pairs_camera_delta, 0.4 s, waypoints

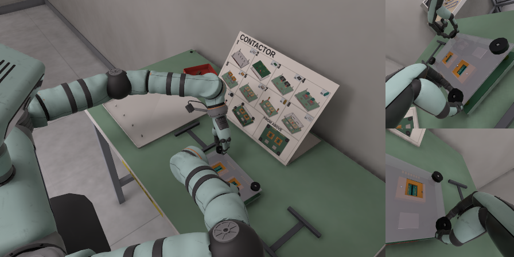R 90 209 825, 0 71 71, 99 8 -8, 13, tips 13 21 105, 13 56 105, 6 37 54. L 90 66 970, 0 73 69, -45 -62 65, 13, tips 12 -21 104, 12 -55 105, 5 -38 53. Base. Camera 1647, 0 -71 -70

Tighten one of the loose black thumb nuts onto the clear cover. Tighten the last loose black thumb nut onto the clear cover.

R: position x=-1 y=+0 z=+0 grip=+1 thumb thumb_x=+0 thumb_y=-1 thumb_z=+0 index index_x=+0 index_y=+1 index_z=+0 middle middle_x=+0 middle_y=+0 middle_z=+0 | L: position x=+0 y=-1 z=+0 rotation rx=+0.0 ry=+0.0 rz=+0.0 grip=+1 thumb thumb_x=+0 thumb_y=+1 thumb_z=+0 index index_x=+0 index_y=-1 index_z=+0 middle middle_x=+0 middle_y=+0 middle_z=+0 | base forward=+0 left=-1 turn_left=+0.0
